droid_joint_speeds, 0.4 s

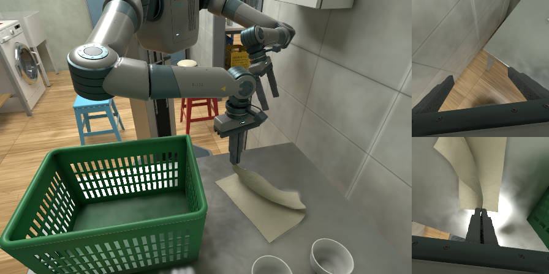R joints 66 60 -80 108 76 -81 80, 550 -368 96, 2 3 -100, -54 -84 -3, 3. L joints 67 15 -83 118 45 -104 95, 545 -17 153, 42 0 -91, 0 -100 0, 128. Torso joints 703. Camera 764 -921 589, -41 71 -57, 86 50 0

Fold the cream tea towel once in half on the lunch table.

[-0.11, 0.13, -0.05, 0.09, -0.07, 0.10, -0.26, 0.99, 0.00, 0.00, 0.00, 0.00, 0.00, 0.00, 0.00, 0.00, 0.000]
